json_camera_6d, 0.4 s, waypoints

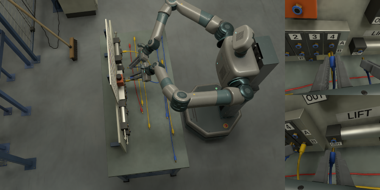R -89 -219 1964, -66 57 49, -9 -71 70, 14. L -76 -130 1884, -70 21 68, -12 -98 17, 15. Base. Camera 2715, -4 -38 -93
{"right": {"position": [-0.089, -0.219, 1.964], "rotation": [-0.746, -0.418, -0.518, -0.091, -0.706, 0.702], "gripper": 0.014}, "left": {"position": [-0.076, -0.130, 1.884], "rotation": [-0.700, -0.039, -0.713, -0.121, -0.977, 0.173], "gripper": 0.015}, "base": [0.000, 0.000, 0.000]}

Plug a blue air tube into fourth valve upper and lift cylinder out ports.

{"right": {"position": [-0.105, -0.216, 1.964], "rotation": [-0.747, -0.418, -0.517, -0.091, -0.706, 0.702], "gripper": 0.000}, "left": {"position": [-0.093, -0.129, 1.885], "rotation": [-0.698, -0.044, -0.715, -0.121, -0.977, 0.178], "gripper": 0.000}, "base": [0.000, 0.000, 0.000]}
